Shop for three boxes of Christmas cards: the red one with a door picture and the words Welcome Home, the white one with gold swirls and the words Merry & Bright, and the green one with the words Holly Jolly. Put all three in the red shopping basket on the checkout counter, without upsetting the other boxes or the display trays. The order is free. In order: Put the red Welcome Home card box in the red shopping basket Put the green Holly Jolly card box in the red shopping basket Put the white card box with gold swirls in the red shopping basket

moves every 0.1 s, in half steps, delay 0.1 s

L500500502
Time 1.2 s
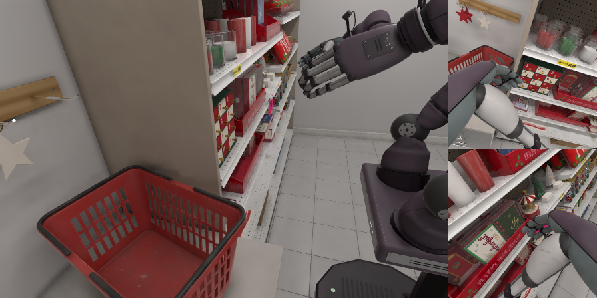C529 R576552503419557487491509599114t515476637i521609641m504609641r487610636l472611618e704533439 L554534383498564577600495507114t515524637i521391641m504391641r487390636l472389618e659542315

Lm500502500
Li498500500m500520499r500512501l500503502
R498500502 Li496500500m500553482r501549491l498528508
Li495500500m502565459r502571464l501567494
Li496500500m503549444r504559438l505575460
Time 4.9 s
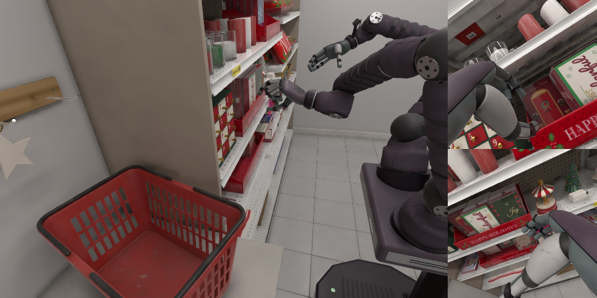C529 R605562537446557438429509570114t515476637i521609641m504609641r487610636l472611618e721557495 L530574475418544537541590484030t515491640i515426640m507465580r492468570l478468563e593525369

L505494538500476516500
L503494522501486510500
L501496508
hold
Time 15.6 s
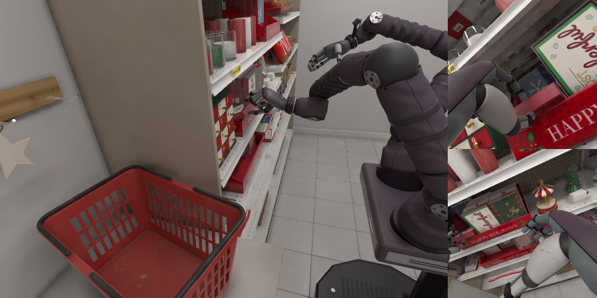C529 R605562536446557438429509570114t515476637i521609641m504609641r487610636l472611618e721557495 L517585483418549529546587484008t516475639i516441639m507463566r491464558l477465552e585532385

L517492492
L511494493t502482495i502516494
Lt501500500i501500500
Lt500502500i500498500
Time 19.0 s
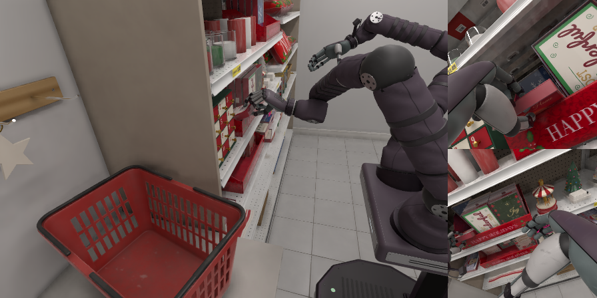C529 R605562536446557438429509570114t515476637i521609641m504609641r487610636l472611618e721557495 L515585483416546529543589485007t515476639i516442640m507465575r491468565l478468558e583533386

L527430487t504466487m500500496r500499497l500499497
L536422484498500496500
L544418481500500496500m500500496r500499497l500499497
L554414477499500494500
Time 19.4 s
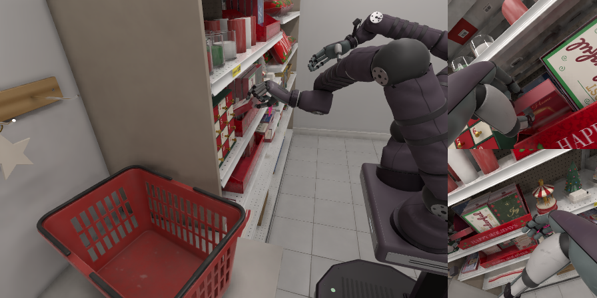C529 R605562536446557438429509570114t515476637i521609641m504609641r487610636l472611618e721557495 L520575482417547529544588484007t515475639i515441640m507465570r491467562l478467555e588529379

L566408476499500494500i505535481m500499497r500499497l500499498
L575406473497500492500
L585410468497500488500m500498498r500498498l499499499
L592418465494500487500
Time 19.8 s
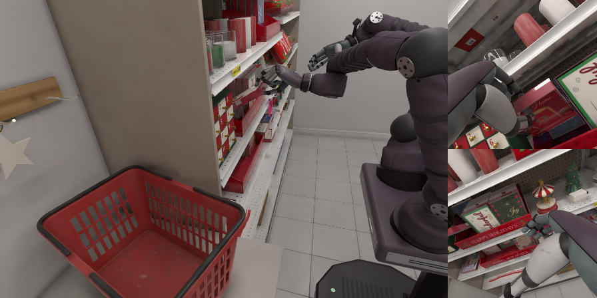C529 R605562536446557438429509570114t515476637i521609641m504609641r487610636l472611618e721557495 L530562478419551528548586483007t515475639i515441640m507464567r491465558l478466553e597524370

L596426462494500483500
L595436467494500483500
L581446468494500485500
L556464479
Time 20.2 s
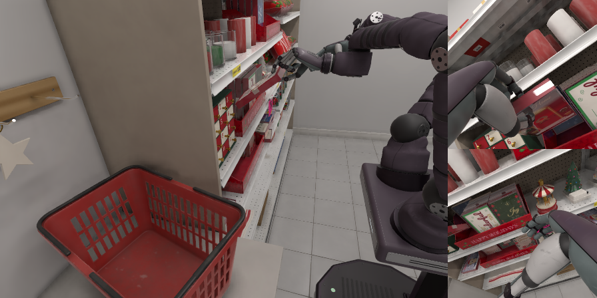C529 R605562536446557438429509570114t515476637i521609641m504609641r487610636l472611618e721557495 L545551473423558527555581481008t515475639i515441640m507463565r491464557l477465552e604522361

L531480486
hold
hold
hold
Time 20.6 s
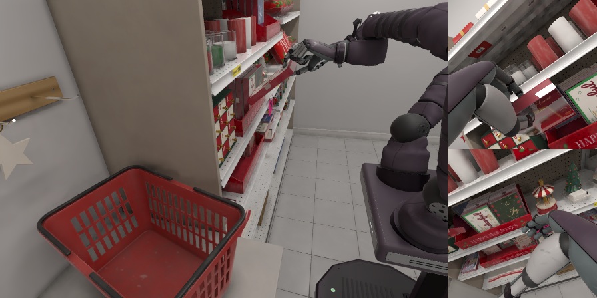C529 R605562536446557438429509570114t515476637i521609641m504609641r487610636l472611618e721557495 L550548471425561526558579480008t515475639i515441640m507463565r491464557l477465552e606522360

L497506472500502498500
L493514444500502496500
L489524409499504494500
L484530385497504492500
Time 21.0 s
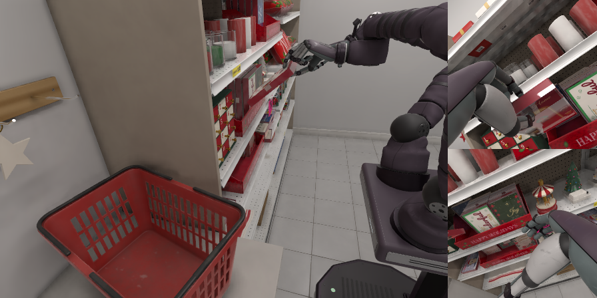C529 R605562536446557438429509570114t515476637i521609641m504609641r487610636l472611618e721557495 L550549467426562526559578479008t515475639i515441640m507463565r491464557l477465552e609521353

L478534370497506494500
L471536362497506494500
L463538361498506496500
L457536362500506496500
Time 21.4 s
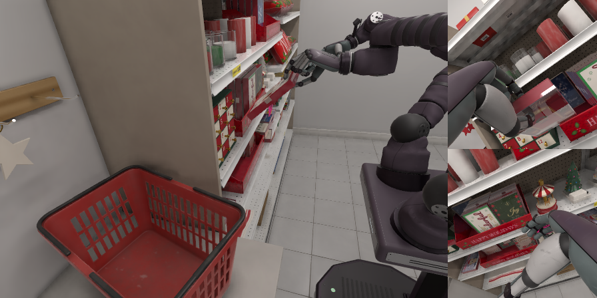C529 R605562536446557438429509570114t515476637i521609641m504609641r487610636l472611618e721557495 L546555447429565528560576476008t515475639i515441640m507463565r491464557l477465552e623524335

L453536363500506498500
L449534361500506498500
L447530361500506500500
L447526361500506500500
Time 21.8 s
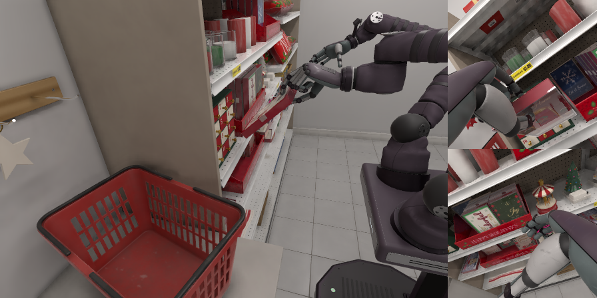C529 R605562536446557438429509570114t515476637i521609641m504609641r487610636l472611618e721557495 L539561426431566530560575473008t515475639i515441640m507463565r491464557l477465552e638531322

L447524361500506502500
L447520359500506502500
L445516360500506504500
L445510360
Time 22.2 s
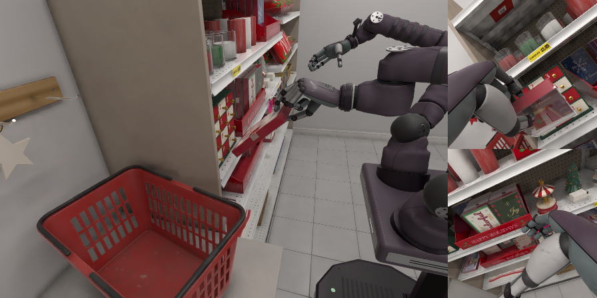C529 R605562536446557438429509570114t515476637i521609641m504609641r487610636l472611618e721557495 L530564405432566532559576471008t515475639i515441640m507463565r491464557l477465552e649537316

L441502362500504504500
L439496364500504502500e527482543
L434490367498506502500e504468550
L430484369498508500500e479462547
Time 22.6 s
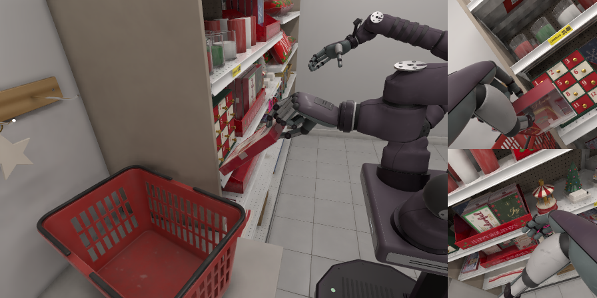C529 R605562536446557438429509570114t515476637i521609641m504609641r487610636l472611618e721557495 L521565383432564534557576470008t515475639i515441640m507463565r491464557l477465552e654536320

L421476375498508500500e452464534
L413470381500508498500e426466525
L401466393500506496500e406466521
L392462404500506496500
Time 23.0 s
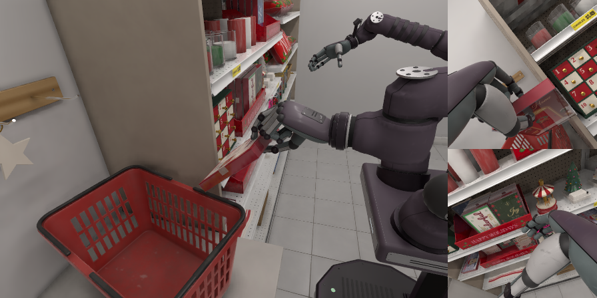C529 R605562536446557438429509570114t515476637i521609641m504609641r487610636l472611618e721557495 L509561364434565537556576466008t516475639i515441640m507463565r491464557l477465552e644530325

L383460417500506496500
L378460426500506498500
L371466435500506498500
L368474441498506496500
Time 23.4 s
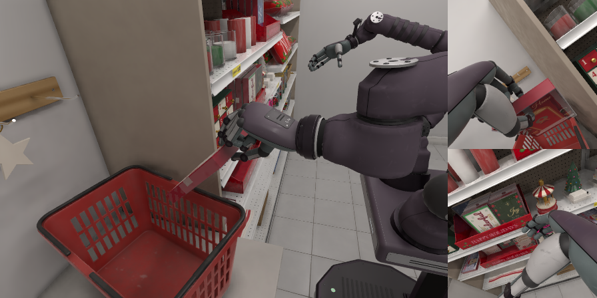C529 R605562536446557438429509570114t515476637i521609641m504609641r487610636l472611618e721557495 L491556351437567539557574464008t516475639i515441640m507463565r491464557l477465552e623526330

L365496450495506493500
L370522457493506489500
L392562471488506481500
L419594481481504474500
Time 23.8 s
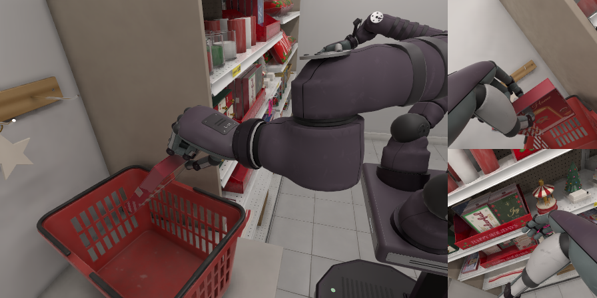C529 R605562536446557438429509570114t515476637i521609641m504609641r487610636l472611618e721557495 L470556343442572539559570460008t516475639i515441640m507463565r491464557l477465552e596529338

L449618494476502467500
L472630499474500465500
L487630506476500467500
L493626505478500468500t502467488l500499500
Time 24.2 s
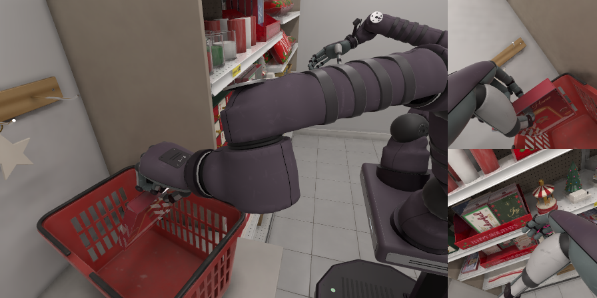C529 R605562536446557438429509570114t515476637i521609641m504609641r487610636l472611618e721557495 L462575341457585531569553451008t516475639i515441640m507463565r491464557l477465552e583533343

L496622502479500472500
L500620500481500474500
L502614500483498478500
L502608500485498480500
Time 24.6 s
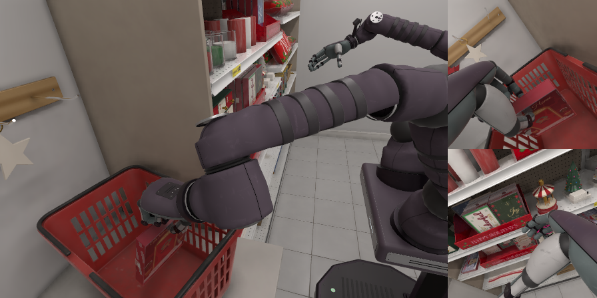C529 R605562536446557438429509570114t515476637i521609641m504609641r487610636l472611618e721557495 L462596341471594521576535446008t515475639i515441640m507463565r491464557l477464552e576537346

L502590500488500483500
L502570498488500487500
L502542498
hold
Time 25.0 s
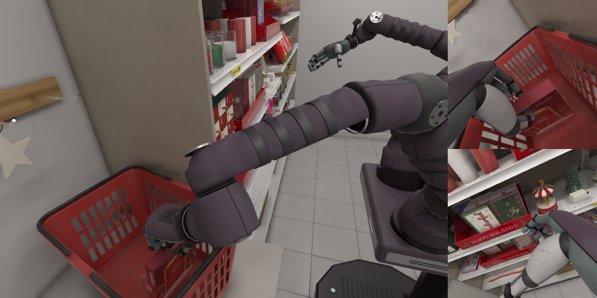C529 R605562536446557438429509570114t515476637i521609641m504609641r487610636l472611618e721557495 L462610341480597514579524444008t515475639i515441640m507463565r491464557l477464552e572540348

L502504500
hold
L502498500500500500500
hold
L502500500
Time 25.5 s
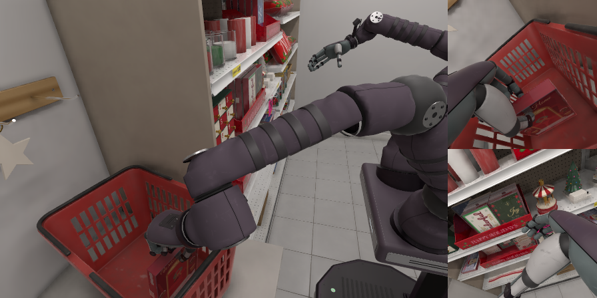C529 R605562536446557438429509570114t515476637i521609641m504609641r487610636l472611618e721557495 L462612341481597513580523444008t515475639i515441640m507463565r491464557l477464552e571540349

L502504500
L502508500e493506507
L502512498e493506507
L502512500e493506505
L504512498e494504501
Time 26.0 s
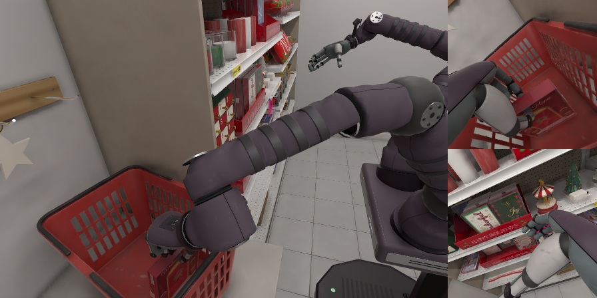C529 R605562536446557438429509570114t515476637i521609641m504609641r487610636l472611618e721557495 L462614341481597513580523444008t515475639i515441640m507463565r491464557l477464552e570541350

L504514500e496502498
L504514498
L502514500
L502498500
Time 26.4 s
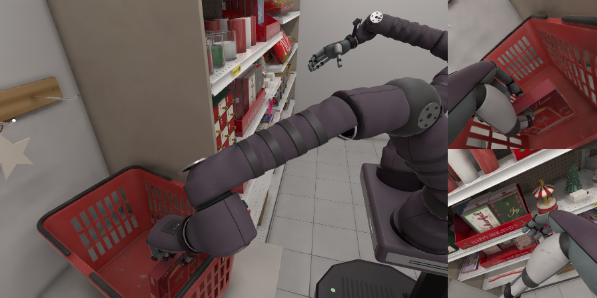C529 R605562536446557438429509570114t515476637i521609641m504609641r487610636l472611618e721557495 L462616341481597513579523444008t515475639i515441640m507463565r491464557l477464552e570541349

hold
hold
hold
hold
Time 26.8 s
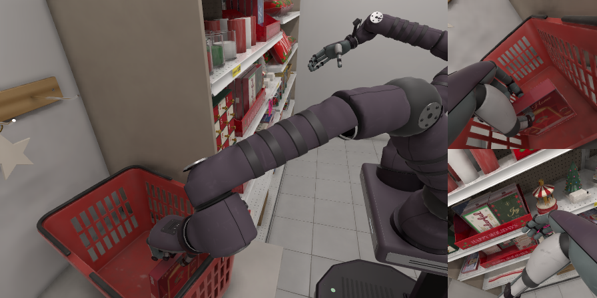C529 R605562536446557438429509570114t515476637i521609641m504609641r487610636l472611618e721557495 L462616341481597513580523444008t515475639i515441640m507463565r491464557l477464552e570541349

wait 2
L502498498t502470490i505532484
Lt502474492i504528487
L504498498t501488497i502513495
L506498497t500501500i499500500
Lt501502500i497497500
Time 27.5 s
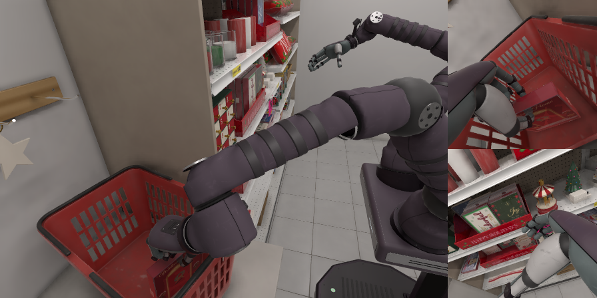C529 R605562536446557438429509570114t515476637i521609641m504609641r487610636l472611618e721557495 L462615341481597513580523444010t514477639i516441640m507463565r491464557l477464552e570541349

L505496495t501500500i499499500
L505492495t501501500i499498500
L507484495t500506500i499494500m500501502r500501502l500501502
L507474495t500516500i499483500m500501507r500502506l500502505
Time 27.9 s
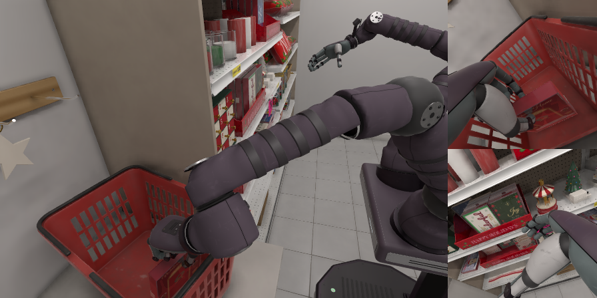C529 R605562536446557438429509570114t515476637i521609641m504609641r487610636l472611618e721557495 L463615340481597513580523444015t515480639i515437641m507463566r491464558l477464552e571540349

L505462495502502502500t500514500i500487500m500503509r500504508l500502505
L504446498505502507500t500507500m500502509r500503508l501501506
L500428502509502511500i501500500m500501507r500501506l501502505
L500410502514500516500r500500504l501502504
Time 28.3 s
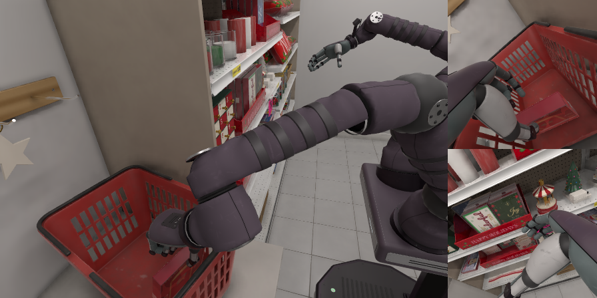C529 R605562536446557438429509570114t515476637i521609641m504609641r487610636l472611618e721557495 L463608340479596515578526444032t515492639i515424641m507466577r491468567l478467560e574538348

L500396502517500520500m500499503l500502503
L504382498519500526500
L508370497522500530500r500500501l500500501
L519366506524500531500
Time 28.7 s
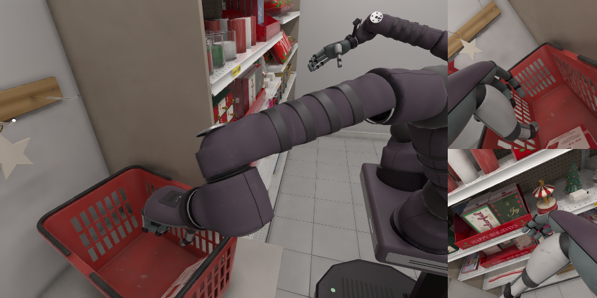C529 R605562536446557438429509570114t515476637i521609641m504609641r487610636l472611618e721557495 L463590341467591524574541447032t515492639i515425641m507465580r491468570l478469563e580535344

L531368521524500533500t501499500i500501500
L550382544524498529500t501497500i500504499m500500499r500500499l500500499
L568400564521498526500t501499500i500501500m500501500r500501500l499500500
L582424583517498520500r500500501l499500500
